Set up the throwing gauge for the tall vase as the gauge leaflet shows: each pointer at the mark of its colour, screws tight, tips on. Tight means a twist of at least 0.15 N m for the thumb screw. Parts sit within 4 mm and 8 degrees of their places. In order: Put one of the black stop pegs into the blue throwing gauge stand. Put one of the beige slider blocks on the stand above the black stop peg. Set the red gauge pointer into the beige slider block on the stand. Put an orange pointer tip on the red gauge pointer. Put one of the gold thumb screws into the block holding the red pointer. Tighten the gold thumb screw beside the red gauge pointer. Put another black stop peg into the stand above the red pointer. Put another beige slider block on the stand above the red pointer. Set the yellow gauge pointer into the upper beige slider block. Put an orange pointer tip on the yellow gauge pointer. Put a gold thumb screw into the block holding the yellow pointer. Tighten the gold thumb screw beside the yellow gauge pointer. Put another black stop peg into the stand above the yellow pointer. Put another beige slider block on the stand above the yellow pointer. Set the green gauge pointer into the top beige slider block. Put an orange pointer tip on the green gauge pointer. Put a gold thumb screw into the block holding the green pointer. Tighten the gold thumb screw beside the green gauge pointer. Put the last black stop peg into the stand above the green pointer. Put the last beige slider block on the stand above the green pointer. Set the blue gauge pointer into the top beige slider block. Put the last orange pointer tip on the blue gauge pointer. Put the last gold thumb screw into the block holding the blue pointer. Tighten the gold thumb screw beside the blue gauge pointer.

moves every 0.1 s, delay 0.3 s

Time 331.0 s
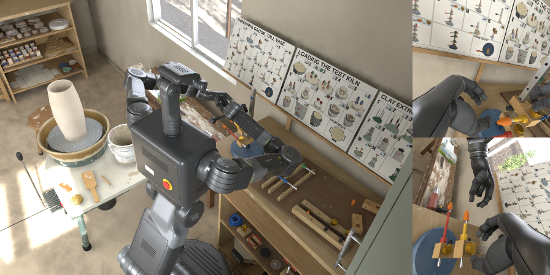C543 R543773580541590514489490599036t515521624i523572626m506572625r490540566l479539559e580751494 L531781615552553433418511445028t515475625i524432625m507432626r490460566l479461560e418731609

L517481506516493501500
L516482505516493501500
L515483504515493501500
L511486503511494501500
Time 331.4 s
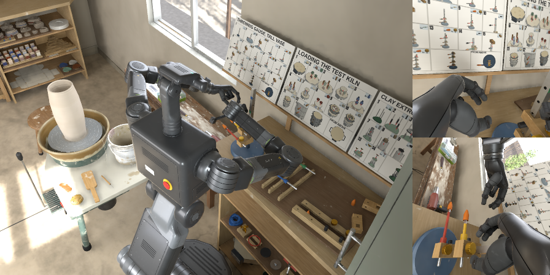C543 R543773580541590514489490599036t515521624i523572626m506572625r490540566l479539559e580751494 L538774619557566451422524442028t515475625i524432625m507432626r490460566l479461560e421722610

hold
L501498499
hold
L500499499
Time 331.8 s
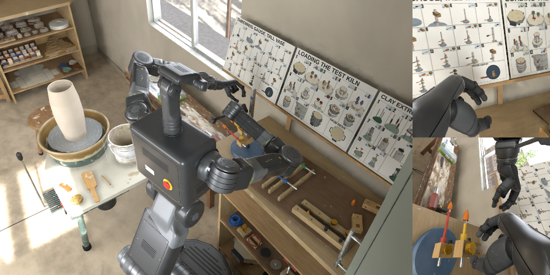C543 R543773580541590514489490599036t515521624i523572626m506572625r490540566l479539559e580751494 L545767622560575472428536441028t515475625i524432625m507432626r490460566l479461560e427711610

hold
L501498498
L503497497500500499500
L506496496501500497500e500511502
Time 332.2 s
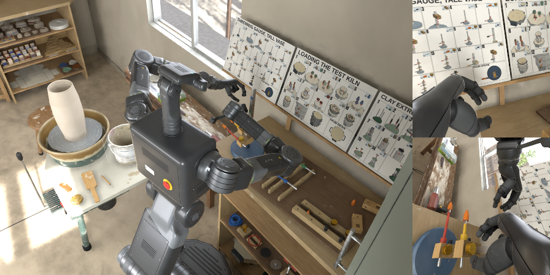C543 R543773580541590514489490599036t515521624i523572626m506572625r490540566l479539559e579751494 L545766623560576475429537440028t515475625i524432625m507432626r490460566l479461560e428710609

L508495495501499496500e499514502
L509493496501499496500e500516502
L509493495501498496500e501518502
L509491497502497495500e500521502
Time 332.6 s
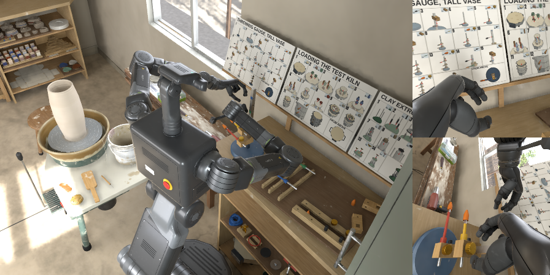C543 R543773580541590514489490599036t515521624i523572626m506572625r490540566l479539559e579751494 L547766622562575475430539440028t515475625i524432625m507432626r490460566l479461560e428711610

L508493497502497496500e498522502
Re500501500 L506494499501497497500e498525501
L503496500501497499500e498525500
L500498501500497500500e496525499
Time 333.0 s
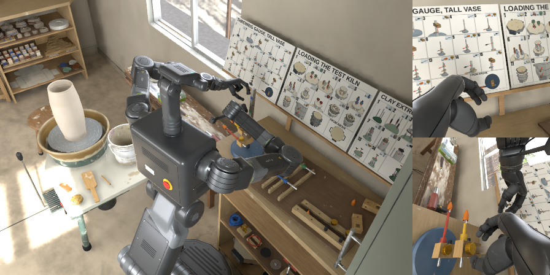C543 R543773580541590514489489599036t515521624i523572626m506572625r490540566l479539559e579751494 L551763621566572478433543439028t515475625i524432625m507432626r490460566l479461560e428718610

L497500500500498501500e495525498
L494501500500499502500e494525497
L492502499500500503500e493525496
L491502499499501504500e494522496
